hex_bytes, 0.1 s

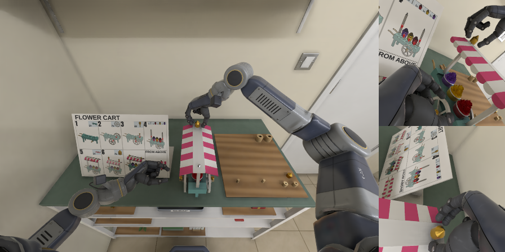R 33 349 414, 0 100 0, -89 0 46, 34, tips 15 22 125, 23 71 125, 7 71 125, -10 40 66, -22 39 60. L -89 455 246, 97 26 -2, -2 0 -100, 14, tips 15 -26 124, 15 -68 126, 7 -44 74, -10 -40 66, -22 -40 59. Base. Head 0 41. Camera 605, 0 66 75, 100 0 0

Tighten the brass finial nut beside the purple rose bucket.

8008008007FC7F667CA5B800800800800800800800800800800800800800800800800800800800800800D91800800800800800800800800800800800800800800800800800800800800
